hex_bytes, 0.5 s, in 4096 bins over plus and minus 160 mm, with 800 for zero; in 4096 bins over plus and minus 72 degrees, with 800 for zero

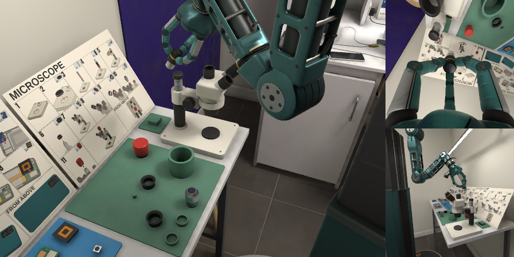R -44 374 768, -48 86 19, -54 -11 -83, 23, tips 0 -19 151, 18 10 151, -17 10 152. Base. Camera 677, -1 63 78, 100 1 0

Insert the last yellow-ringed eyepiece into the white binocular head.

9B847057B7D0764930F158007AC83B864832862798834859800800800
